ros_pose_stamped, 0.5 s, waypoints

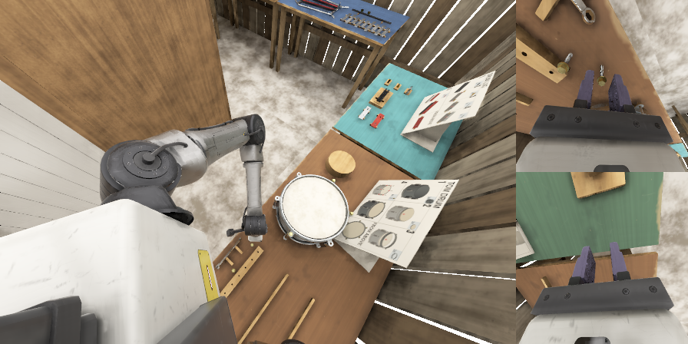R -151 -108 133, -28 -24 -93, -45 89 -9, 27. L 207 158 56, 0 0 -100, 35 93 0, 27. Base. Head 70 64. Camera 182 58 867, 15 41 -90, 94 -35 0
right_pose: {position: {x: -0.1510, y: -0.1083, z: 0.1332}, orientation: {x: 0.220, y: -0.958, z: 0.087, w: 0.164}}
right_gripper: {position: 0.0270}
left_pose: {position: {x: 0.2073, y: 0.1576, z: 0.0560}, orientation: {x: -0.180, y: -0.984, z: -0.001, w: 0.002}}
left_gripper: {position: 0.0270}
base: {forward: 0.0000, left: 0.0000, turn_left: 0.000}
head: {pan: 1.215, tilt: 1.120}

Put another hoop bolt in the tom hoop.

right_pose: {position: {x: -0.1510, y: -0.1082, z: 0.1331}, orientation: {x: 0.220, y: -0.958, z: 0.087, w: 0.164}}
left_pose: {position: {x: 0.2071, y: 0.1576, z: 0.0553}, orientation: {x: -0.181, y: -0.983, z: -0.001, w: 0.002}}
left_gripper: {position: 0.0018}
base: {forward: 0.0000, left: 0.0002, turn_left: 0.000}
